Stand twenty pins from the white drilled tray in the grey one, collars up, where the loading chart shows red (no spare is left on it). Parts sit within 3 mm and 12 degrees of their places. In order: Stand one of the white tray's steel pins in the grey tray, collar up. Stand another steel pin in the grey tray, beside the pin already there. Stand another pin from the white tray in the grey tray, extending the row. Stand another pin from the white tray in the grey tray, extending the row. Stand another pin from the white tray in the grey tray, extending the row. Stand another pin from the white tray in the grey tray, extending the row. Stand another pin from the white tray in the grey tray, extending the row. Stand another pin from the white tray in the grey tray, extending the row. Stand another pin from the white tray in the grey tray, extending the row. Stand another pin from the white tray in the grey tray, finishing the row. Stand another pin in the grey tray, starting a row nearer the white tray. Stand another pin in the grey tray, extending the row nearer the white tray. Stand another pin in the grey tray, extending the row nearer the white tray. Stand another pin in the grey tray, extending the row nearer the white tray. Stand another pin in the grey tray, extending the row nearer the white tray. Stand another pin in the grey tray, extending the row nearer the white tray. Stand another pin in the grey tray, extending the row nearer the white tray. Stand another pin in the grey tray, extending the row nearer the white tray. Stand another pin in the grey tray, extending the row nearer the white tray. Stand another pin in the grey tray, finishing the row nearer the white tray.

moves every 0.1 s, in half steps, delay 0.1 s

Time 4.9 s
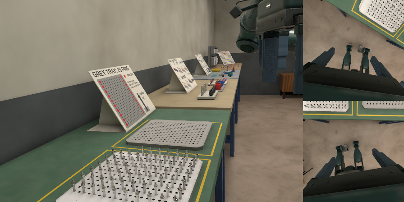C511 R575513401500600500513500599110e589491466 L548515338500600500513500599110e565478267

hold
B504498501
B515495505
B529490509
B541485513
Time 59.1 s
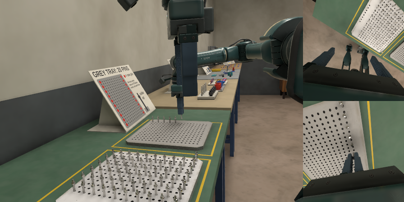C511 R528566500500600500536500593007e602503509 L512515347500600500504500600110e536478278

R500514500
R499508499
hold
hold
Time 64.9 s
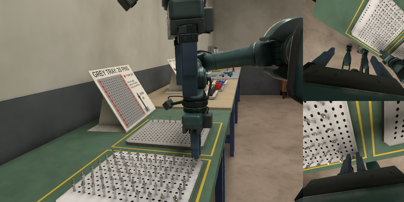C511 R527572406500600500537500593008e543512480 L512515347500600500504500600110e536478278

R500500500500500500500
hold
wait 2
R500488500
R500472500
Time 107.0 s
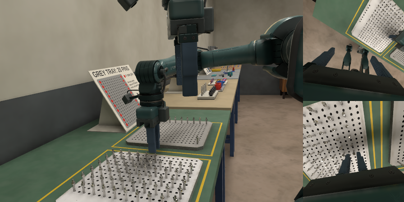C511 R498568408500600500537500593019e537510472 L512515347500600500504500600110e536478278

R499520499
hold
hold
R500500500500500500485
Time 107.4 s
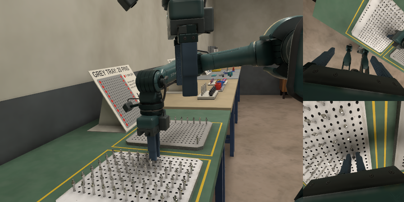C511 R497572408500600500537500593015e537511471 L512515347500600500504500600110e536478278

hold
hold
hold
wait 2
R501486499
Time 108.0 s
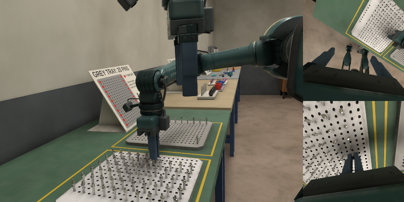C511 R497572408500600500537500593007e537511471 L512515347500600500504500600110e536478278

R503472500
R503458503
R507450507
R518454519
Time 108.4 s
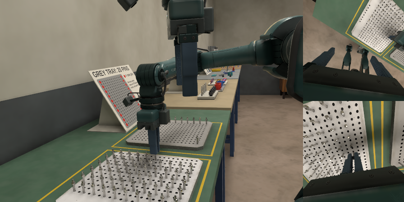C511 R498567408500600500537500593007e537509472 L512515347500600500504500600110e536478278

R530466535
R546480553
R561492566e555490566
R568502574e568492571
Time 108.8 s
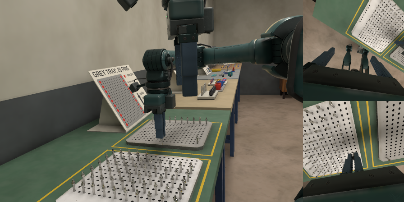C511 R506559417499600500537500593007e546505484 L512515347500600500504500600110e536478278

R568508576
R568512574500498497500
R564518569
R549530553
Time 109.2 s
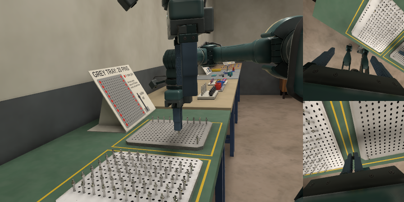C511 R521560434500600500536500593007e564505499 L512515347500600500504500600110e536478277

R528538534
R515534516
R505524506
R501514501
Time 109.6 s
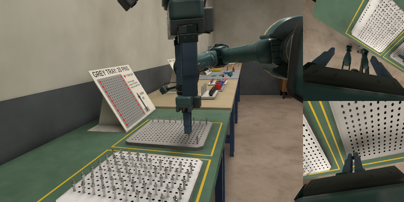C511 R527568440500600500536500593007e570507502 L512515347500600500504500600110e536478277

hold
R499502499
hold
hold
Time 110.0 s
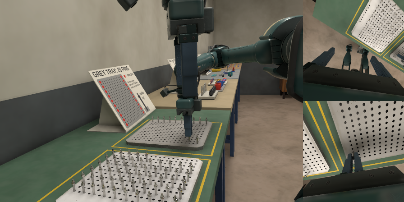C511 R527569440500600500536500593007e570507502 L512515347500600500504500600110e536478278

hold
R500502500
R500504500
R499508499
R499510499
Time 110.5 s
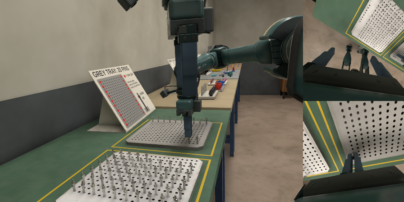C511 R527570440500600500536500593007e570508501 L512515347500600500504500600110e536478278

R500508500
hold
hold
hold
R500504500
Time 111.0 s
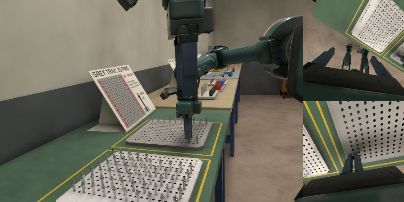C511 R527571440500600500536500593007e570508501 L512515347500600500504500600110e536478278

R500510500500500500514
R500508500500500500513
hold
hold
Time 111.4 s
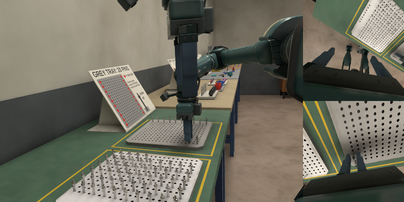C511 R527572440500600500536500593020e570509501 L512515347500600500504500600110e536478278

hold
hold
R499486499
R497470497
R495464494
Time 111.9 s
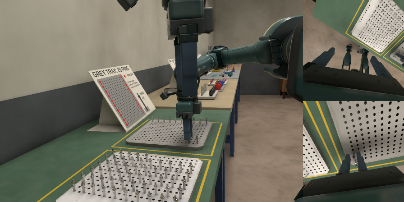C511 R527569440500600500536500593020e570508501 L512515347500600500504500600110e536478278

R486468488
R463474472
R442484455500500500500e434490463
R427492442e423494449
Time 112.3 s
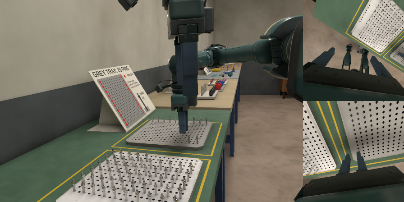C511 R519564434500600500536500593020e561506496 L512515347500600500504500600110e536478278

R421496434
R419502430
R422506430
R428506436
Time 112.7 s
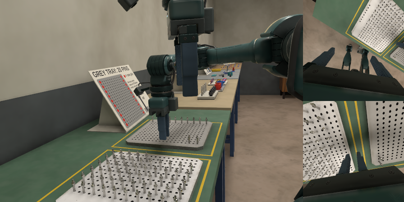C511 R501563419501600500536500593020e543507481 L512515347500600500504500600110e536477277

R437506449500502503500
R458510466
R478514482
R489514494
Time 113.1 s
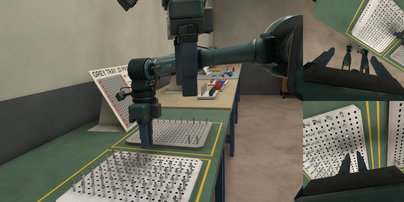C511 R492565411500600500537500593020e537507472 L512515347500600500504500600110e536477277

R497508500
hold
hold
hold
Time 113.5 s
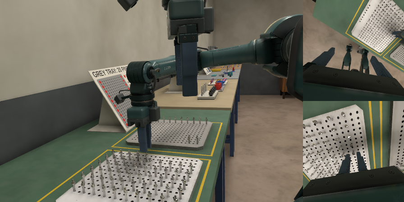C511 R491566410500600500537500593020e536508471 L512515347500600500504500600110e536477277

R500518500
R500532500500500500495
R500528500
R499518499
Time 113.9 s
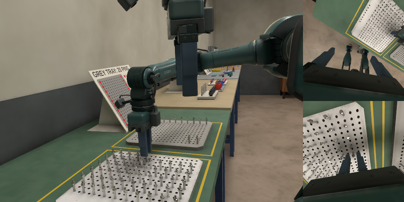C511 R491571410500600500537500593015e537511470 L512515347500600500504500600110e536477277

hold
R500502500
R500500500500500500485
hold
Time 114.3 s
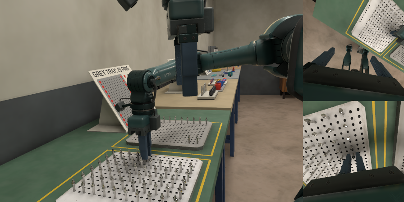C511 R491572410500600500537500593008e536511470 L512515347500600500504500600110e536477277

hold
hold
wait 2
R500488500
R501474501
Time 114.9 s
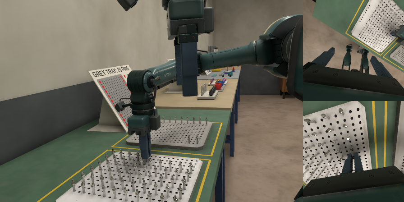C511 R491571410500600500537500593007e536511470 L512515347500600500504500600110e536477277

R503458503
R507450507
R519456521
R532468535
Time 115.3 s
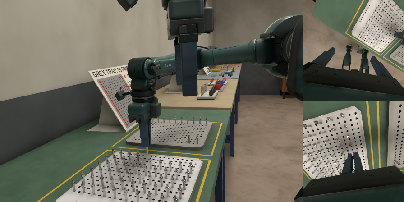C511 R493562413499600500537500593007e538506473 L512515347500600500504500600110e536477277

R546480553
R558488566
R565498573
R568506576500498497500
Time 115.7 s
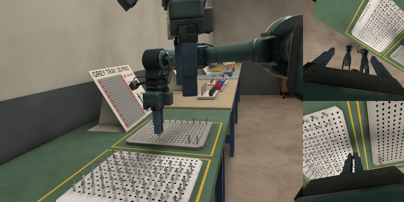C511 R506559426499600500537500593007e550505488 L512515347500600500504500600110e536477277

R568512574
R567516566
R549528550
R530538532
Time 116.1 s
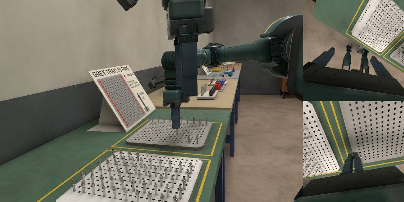C511 R519562441500600500536500593007e566506499 L512515347500600500504500600110e536477277

R515538516
R505526506
R501514501
R500506500
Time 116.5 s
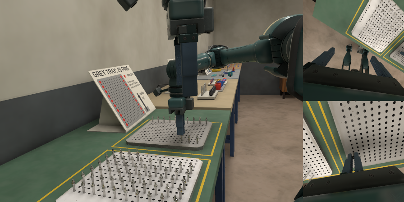C511 R521568443500600500536500593007e568508501 L512515347500600500504500600110e536477277

hold
hold
R499502499
R499506499
R500508500
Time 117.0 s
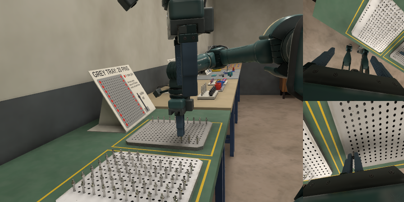C511 R521569443500600500536500593007e568508500 L512515347500600500504500600110e536477277

R503508500
R501506501
R500504500
hold
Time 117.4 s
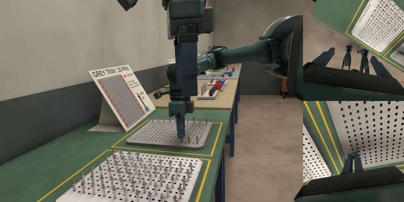C511 R521571443500600500536500593007e568509501 L512515347500600500504500600110e536477277

R500502500
hold
hold
R500504500
R500506500500500500514
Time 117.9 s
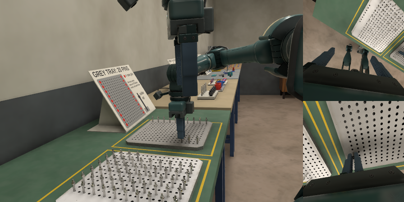C511 R521571443500600500536500593007e568509501 L512515347500600500504500600110e536477277

R500506500500500500513
hold
hold
hold
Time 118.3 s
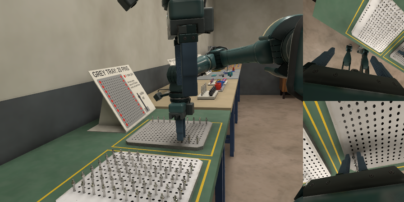C511 R521572443500600500536500593020e568509500 L512515347500600500504500600110e536477277

hold
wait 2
R499484499
R499470499
R493466495
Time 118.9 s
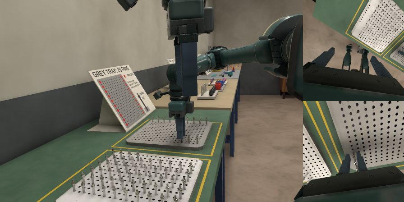C511 R521569443500600500536500593020e568508501 L512515347500600500504500600110e536477277

R486468488e482484492
R464474470
R445482452
R430492439
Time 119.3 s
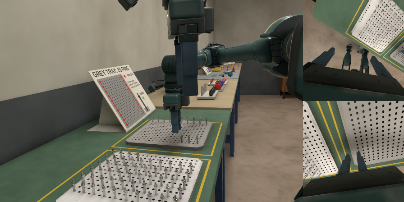C511 R514563436500600500536500593020e559506495 L512515347500600500504500600110e536477277

R419496430
R415500429
R414502433
R422504439500502503500
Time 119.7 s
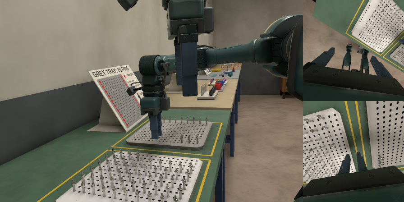C511 R495563421501600500536499593020e542507479 L512515347500600500504500600110e536477277

R437508449
R456512467
R475514482
R489512494
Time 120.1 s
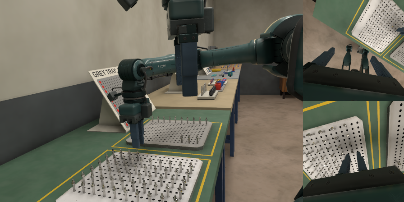C511 R485565413500600500537500593020e535508468 L512515347500600500504500600110e536477277

R497508500
hold
hold
hold
R500516500
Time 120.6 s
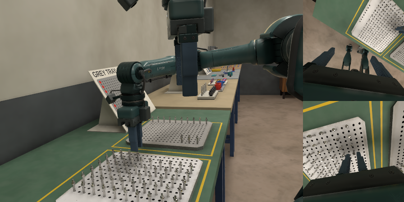C511 R485566413500600500537500593020e535509468 L512515347500600500504500600110e536477277

R500530500500500500495
R501530501
R501520501
R500510500
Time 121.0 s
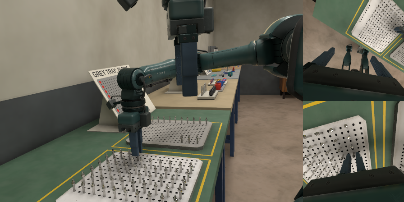C511 R485571413500600500537500593015e535511468 L512515347500600500504500600110e536477277

hold
hold
R500500500500500500485
hold
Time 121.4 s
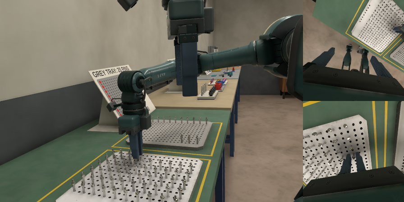C511 R485572413500600500537500593015e535512468 L512515347500600500504500600110e536477277

hold
hold
hold
hold
R501488501
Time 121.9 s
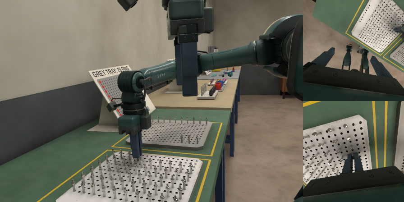C511 R485572413500600500537500593007e535512468 L512515347500600500504500600110e536477277

R501472501
R504458504
R507450510
R516454520
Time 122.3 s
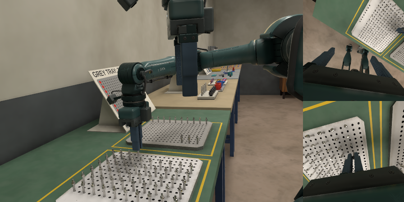C511 R486564414499600500537500593007e536508470 L512515347500600500504500600110e536477277

R531466534
R549482553
R561492566
R569500572499498499500
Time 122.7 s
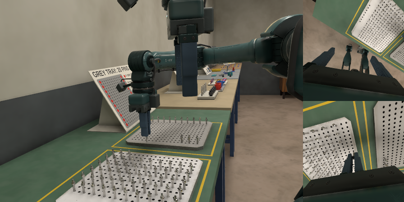C511 R496559425499600500537500593007e545506482 L512515347500600500504500600110e536477277

R571506574
R568512571e572492561
R561516566e573494553
R546526550501500499500
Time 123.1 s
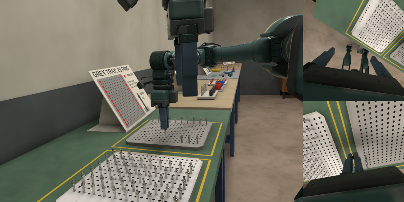C511 R510561441499600500536501593007e561505497 L512515347500600500504500600110e536477277

R530538532
R515536516
R504526504
R500514500
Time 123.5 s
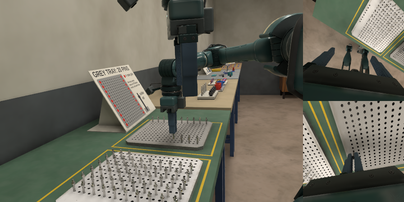C511 R515568445500600500536500593007e566507499 L512515347500600500504500600110e536477277

R500506500
hold
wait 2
R500502500
R500504500
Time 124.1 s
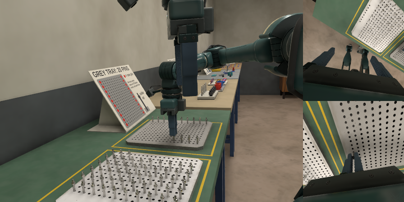C511 R515569445500600500536500593007e566507499 L512515347500600500504500600110e536477277

R500508500
R500510500
hold
R500504500
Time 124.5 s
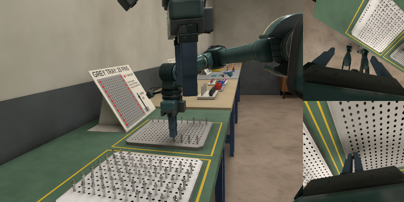C511 R515571445500600500536500593007e566508499 L512515347500600500504500600110e536477277

hold
hold
hold
R500504500
R501508499500500500515
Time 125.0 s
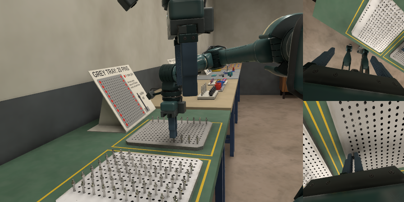C511 R515571445500600500536500593007e566508499 L512515347500600500504500600110e536477277

R501506499500500500513
R500502500
hold
hold
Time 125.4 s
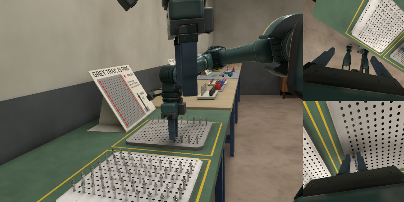C511 R515572445500600500536500593020e566509499 L512515347500600500504500600110e536477277

hold
R500484500e501506501 Le501508501
R499470501e503502503
R494464497e496492498
R485466487
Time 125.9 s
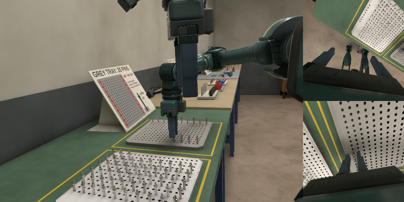C511 R514568445500600500536500593020e566508499 L512515347500600500504500600110e536477277

R464478470
R445488455
R430494442
R421496434
